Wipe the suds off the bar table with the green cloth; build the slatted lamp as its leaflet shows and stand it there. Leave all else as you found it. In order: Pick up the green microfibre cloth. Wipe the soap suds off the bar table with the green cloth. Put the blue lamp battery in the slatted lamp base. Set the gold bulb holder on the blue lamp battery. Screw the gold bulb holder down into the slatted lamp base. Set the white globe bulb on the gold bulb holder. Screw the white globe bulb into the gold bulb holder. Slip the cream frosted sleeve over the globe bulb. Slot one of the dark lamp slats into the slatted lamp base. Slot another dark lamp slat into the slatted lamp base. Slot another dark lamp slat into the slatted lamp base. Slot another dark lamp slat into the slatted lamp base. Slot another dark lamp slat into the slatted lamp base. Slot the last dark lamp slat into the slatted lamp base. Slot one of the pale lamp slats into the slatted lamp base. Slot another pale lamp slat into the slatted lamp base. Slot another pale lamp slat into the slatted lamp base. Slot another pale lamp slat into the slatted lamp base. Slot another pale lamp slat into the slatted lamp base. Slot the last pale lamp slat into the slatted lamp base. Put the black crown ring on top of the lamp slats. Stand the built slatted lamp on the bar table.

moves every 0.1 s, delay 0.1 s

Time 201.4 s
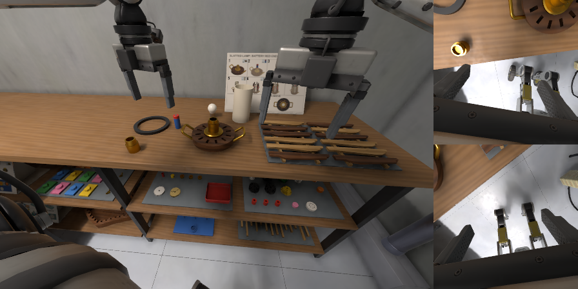C538 R537537311500600500590500456110e587512268 L457538345500600500590500457110e405491295 E526538

hold
E493499
E475496
E449491
E419486
E391481
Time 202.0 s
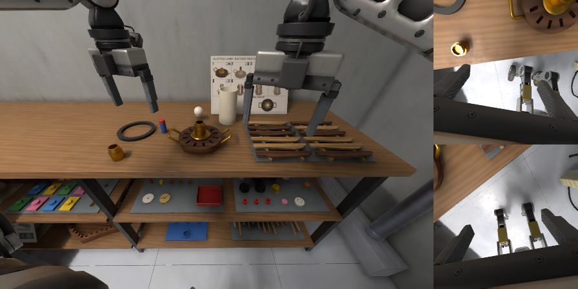C536 R521537316500600500596500473110e578512283 L437539335500600500596500473110e394492277 E516536

E367476
E349473
E338471
E334471
E338471
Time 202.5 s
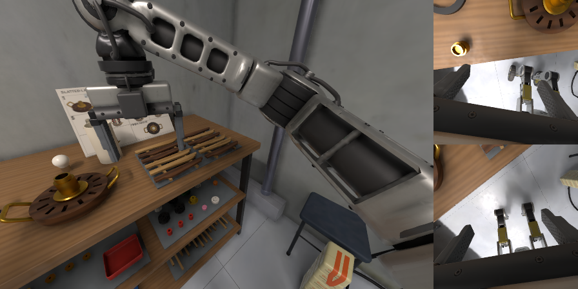C528 R451541303500600500586500551110e515516321 L379542255500600500586500551110e391495185 E470528

E349473
E366476
E390481
E418486
E450491
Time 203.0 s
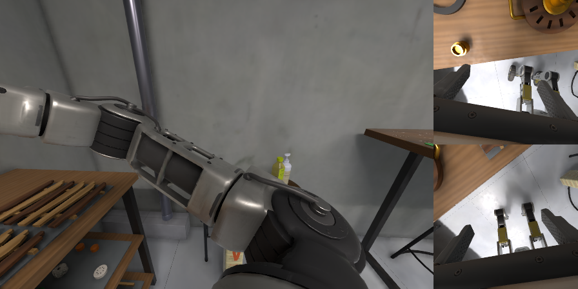C521 R415543257500600500537500593110e454518309 L387545174500600500537500593110e440498126 E432521

hold
hold
hold
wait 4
E507501
E523501
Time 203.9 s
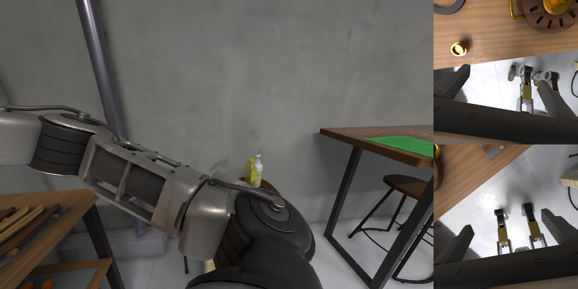C520 R411544246500600500525500597110e444519303 L394545161500600500525500597110e453498119 E425520

E545502
E569502
E593503
E615503
E634504
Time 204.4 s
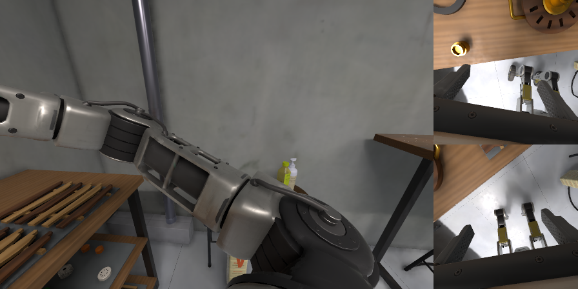C521 R422544273500600500554500584110e471519317 L379545198500600500554500584110e422498140 E443521

E651505
E664505
E674506
E680506
E682506
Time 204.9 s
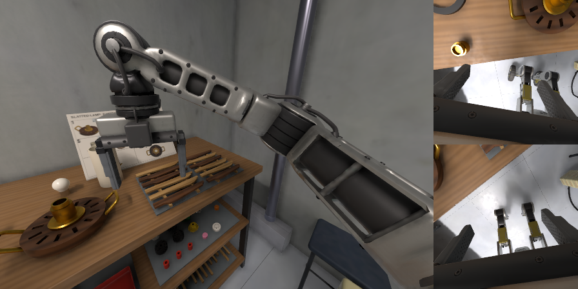C522 R475543314500600500597500524110e541518312 L392544289500600500597500524110e384497217 E487522

E679506
E673505
E663505
E649505
E632504
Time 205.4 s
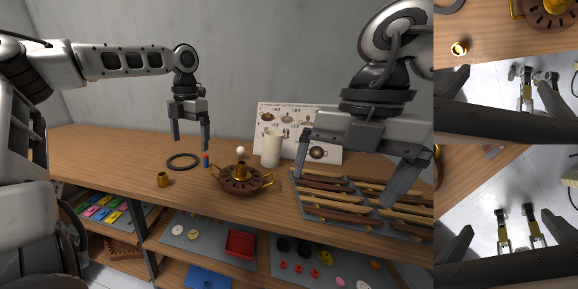C524 R564542291500600500569500428110e595517234 L501544351500600500569500428110e435497323 E547524

E612503
E589503
E565502
E539501
hold
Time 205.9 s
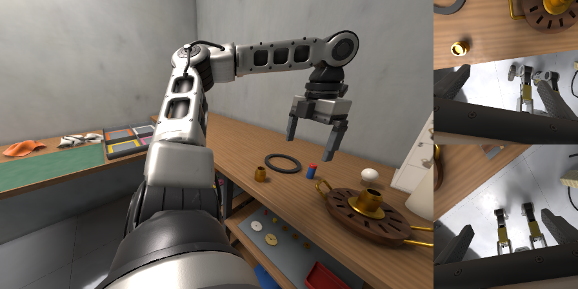C525 R588542250500600500522500403110e586517184 L564543333500600500522500403110e493496343 E578525

hold
hold
hold
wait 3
R500497500 L500497500
R500492500e500492500 L500492500e500492500
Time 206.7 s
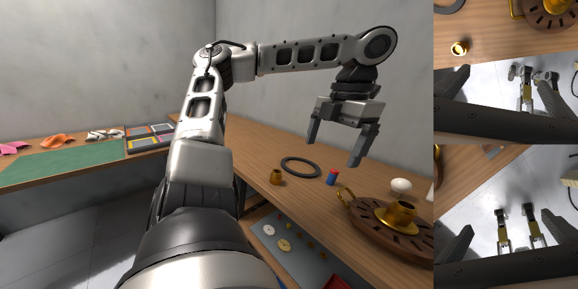C525 R589542246500600500518500402110e584517180 L569543330500600500518500402110e498496343 E580525

R500485500e500484500 L500485500e500484500
R500479500e500479500 L500479500e500479500
R500475500e499477501 L500475500e500478499
R500475500e499477501 L500475500e500478499
R500478500e500479500 L500478500e500479500
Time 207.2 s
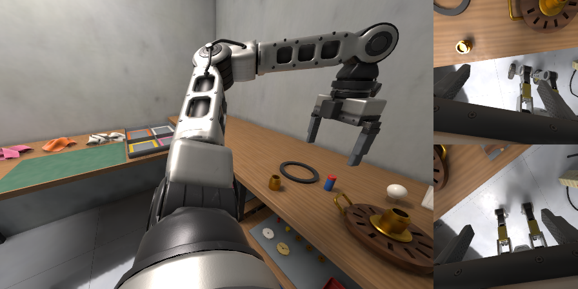C525 R589541246500600500518500402110e584516181 L569542330500600500518500402110e498496343 E580525

R500480500e500480500 L500480500e500479500
R500481500e500480500 L500481500e500480500
R500480500e500480500 L500480500e500480500
R500480500e500480500 L500480500e500480500
R500481500e500481500 L500481500e500480500
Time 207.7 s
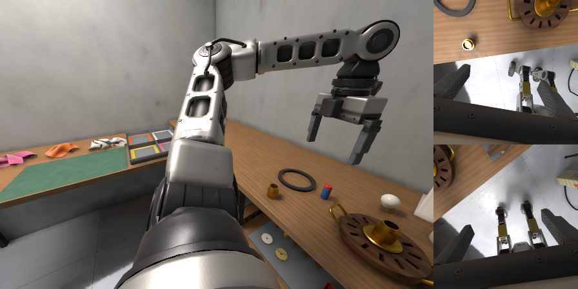C525 R589540246500600500518500402110e584515181 L569541330500600500518500402110e498494343 E580525

R500481500e500481500 L500481500e500480500
R500480500e500480500 L500480500e500480500
R500480500e500480500 L500481500e500480500
R500483500e500481499 L500483500e500481501
R500488500e501484498 L500487500e500484502
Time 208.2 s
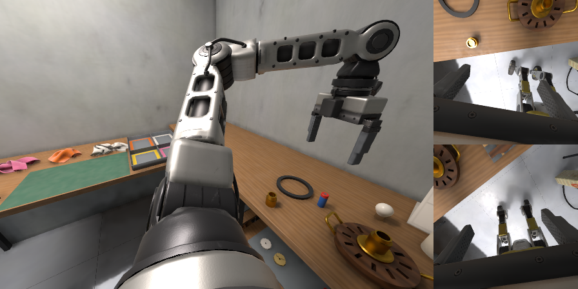C525 R589540246500600500518500402110e584516181 L569541330500600500518500402110e498495343 E580525

R500494500 L500494500
hold
hold
hold
hold
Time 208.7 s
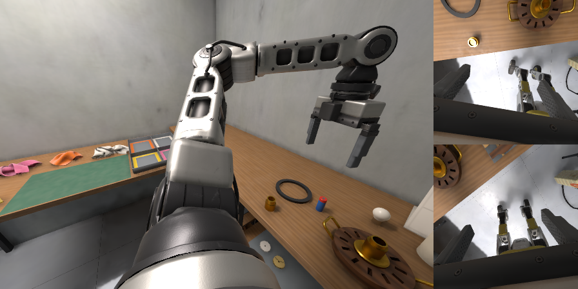C525 R589542246500600500518500402110e584517180 L569543330500600500518500402110e498496343 E580525

hold
E488501
E464503
E432505
E400507
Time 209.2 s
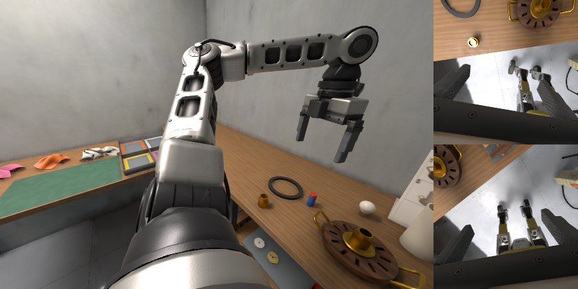C525 R587541253500600500526500403110e587516187 L560543336500600500526500403110e489496343 E575525

E373509
E356510
E351511
E357510
E375509
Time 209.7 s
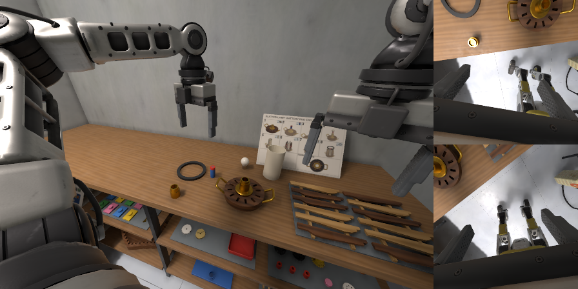C528 R549540304500600500583500444110e592515253 L475541349500600500583500444110e416495307 E535528

E402507
E438505
hold
hold
hold
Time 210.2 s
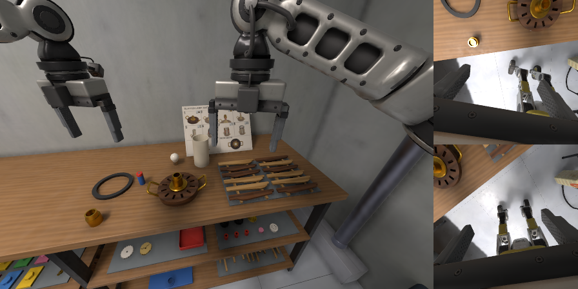C530 R513540317500600500598500483110e572514289 L427541327500600500598500483110e390494266 E510530

hold
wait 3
B496500495
B488500482
B478501466
R501499498 L501499498 B468501452
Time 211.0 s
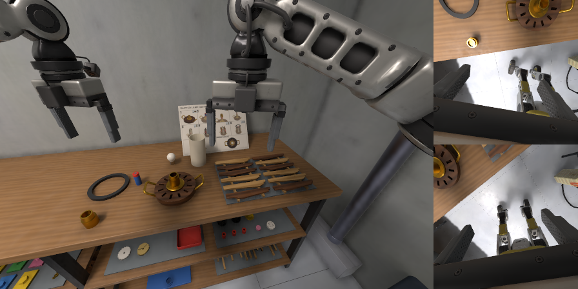C530 R512540317500600500599500483110e572514289 L426541327500600500599500483110e390494264 E510530

R501499498 L501499499 B460502441
B455503433
L501499500 B453503430
R500500500 B454503431
L500500500 B458503436
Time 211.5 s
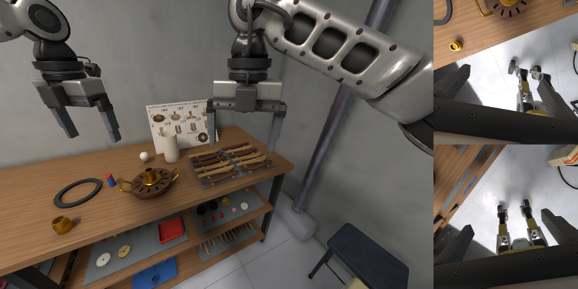C530 R512539317500600500599500483110e574515285 L426541327500600500599500483110e391494266 E510530

B464502445
B472501457
R499500501 L499501501 B482501472
L499501501 B492500488
R498501502 L498501501 B499500496
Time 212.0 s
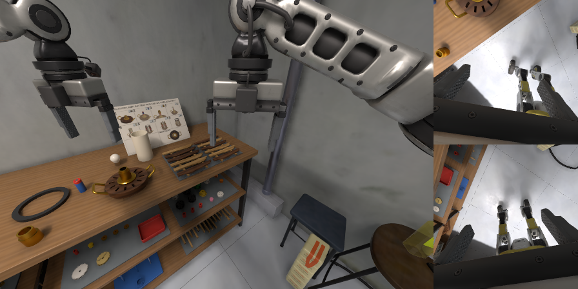C530 R512539317500600500599500483110e572515290 L426540327500600500599500483110e390494266 E510530

B501500494
B501500488
B500500482
B500500476
B499500470
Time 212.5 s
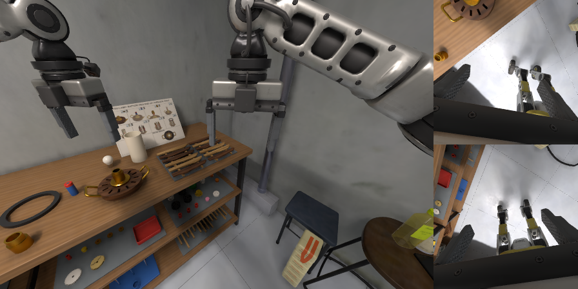C530 R512540317500600500599500483110e573514289 L426541327500600500599500483110e390494266 E510530

R501500500 B499500466
L501500500 B500500461
B500500456
B500500451
B500500447
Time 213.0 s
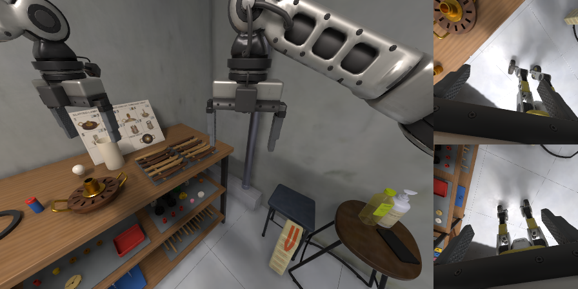C530 R512540317500600500599500483110e574514288 L426541327500600500599500483110e391494267 E510530

B500500443
B500500439
L501500500 B500500435
B500500431
B500500428
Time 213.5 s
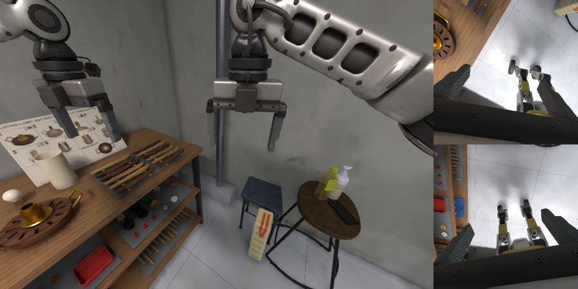C530 R512540317500600500599500483110e574515287 L426541327500600500599500483110e392494268 E510530

B500500425
B500500423
R501500500 B500500421
B500500419
B500500417
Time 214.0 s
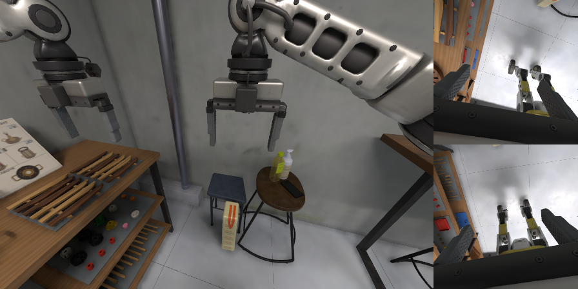C530 R513540317500600500599500483110e575515287 L426541327500600500599500483110e392494268 E510530

L500500501 B500500416
B500500415
B500500414
B500500414
B500500414
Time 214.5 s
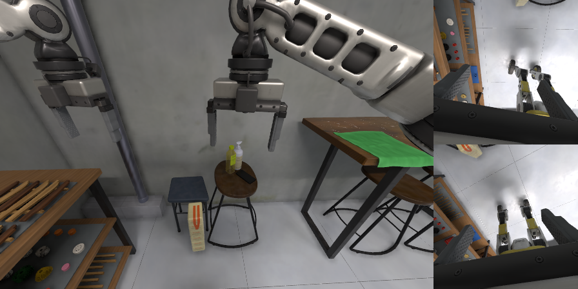C530 R513540317500600500599500483110e575515287 L426541327500600500599500483110e392494269 E510530

B500500415
B500500416
B500500417
B500500418
B500500420
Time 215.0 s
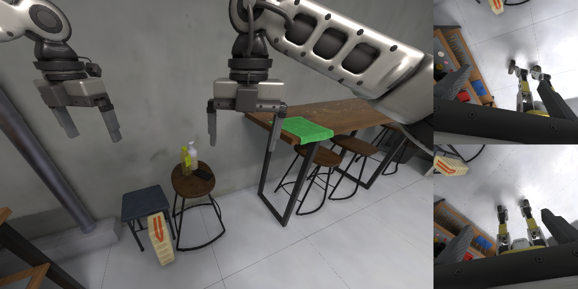C530 R513540317500600500599500483110e573515289 L426541327500600500599500483110e390494265 E510530

B500500423
B500500426
B500500428
L500500499 B500500431
B500500435
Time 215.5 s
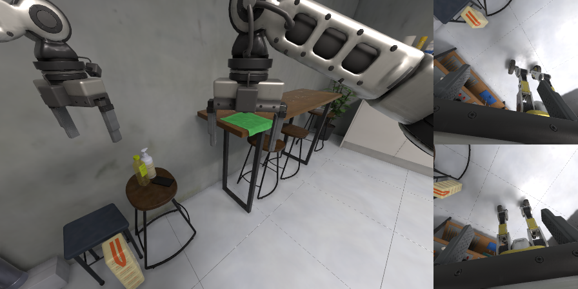C530 R513540317500600500599500483110e574515287 L426541327500600500599500483110e392494268 E510530

B500500439
B500500443
R499500500 B500500447
B500500451
L499500500 B500500456
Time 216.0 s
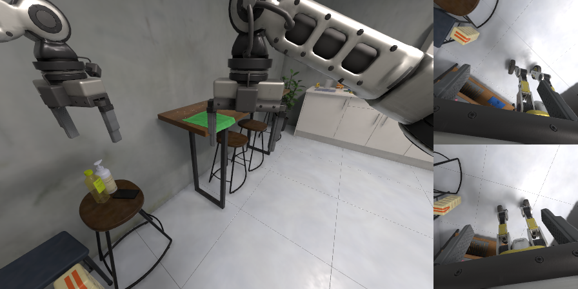C530 R512540317500600500599500483110e574515288 L426541327500600500599500483110e391494267 E510530

B500500461
B500500466
B500500471
B500500477
B500500482
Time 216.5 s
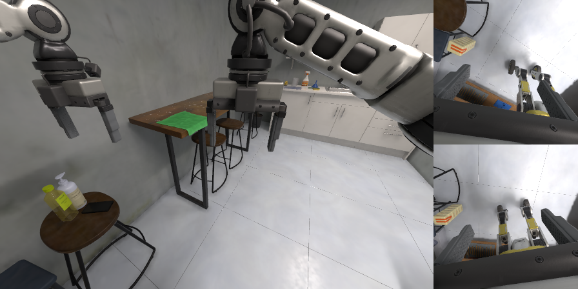C530 R512540317500600500599500483110e573515289 L426541327500600500599500483110e390494266 E510530

R499500500 L499500499 B500500487
B500500493
hold
hold
hold
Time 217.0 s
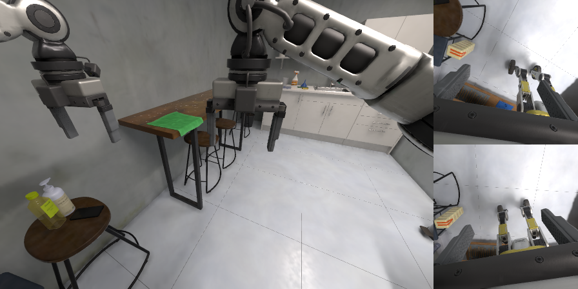C530 R512540317500600500599500483110e572515290 L426541327500600500599500483110e390494265 E510530

B504500501
B512500504
B522500509
B533500513
B542501516
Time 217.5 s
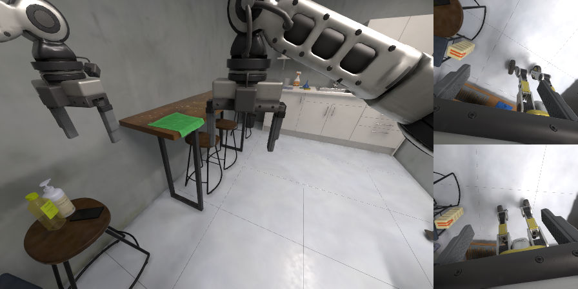C530 R512539317500600500599500483110e572515292 L426541327500600500599500483110e390494267 E510530

B550501519
B556501522
B561501525
B564502526
L499500500 B567502527
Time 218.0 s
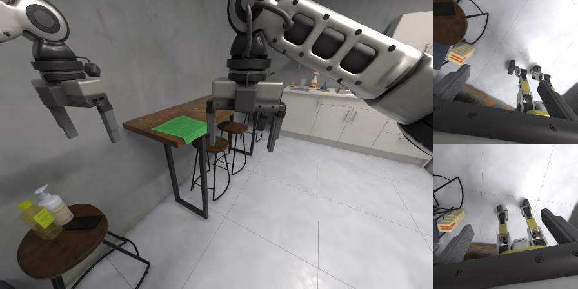C530 R512540317500600500599500483110e572514294 L426541327500600500599500483110e390494267 E510530

B568502527
B567502527
B564501526
B561501524
B555501522
